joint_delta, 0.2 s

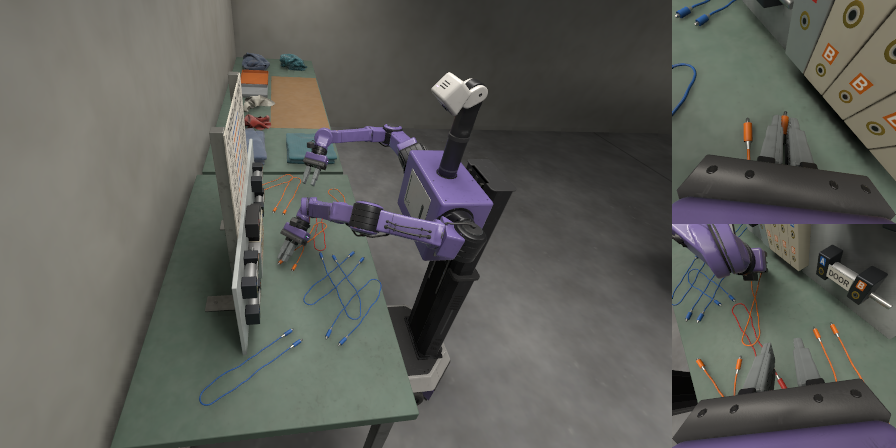R joints 151 99 29 112 100 72 -74, 477 -325 142, 34 66 -67, 89 -45 0, 28. L joints 98 -13 52 63 -71 -104 -18, 591 13 32, 49 56 -67, 76 -65 0, 10. Torso joints 742. Base. Camera 590 925 954, -15 -76 -64, -99 13 8

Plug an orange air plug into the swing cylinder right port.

R500500500501499499502500 L583585512649470531479490
